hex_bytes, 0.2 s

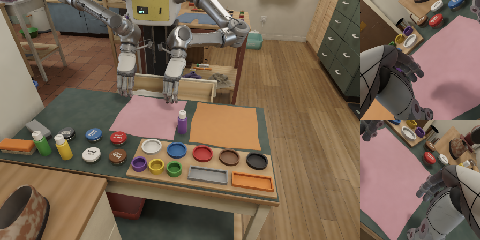R -208 515 844, -8 100 0, -5 -1 -100, 62, tips 12 12 134, 25 90 135, 7 91 135, -11 91 132. L -31 516 799, 4 100 -6, 25 5 97, 61, tips 12 -12 134, 25 -90 135, 7 -90 135, -12 -90 131. Base. Camera 1376, 0 63 78, 100 0 0

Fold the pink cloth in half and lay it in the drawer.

7DE9BA8247ED7FD8DC6548008008008008008008008008008008008007AF6638387C57E082468A800800800800800800800800800800800800800800800
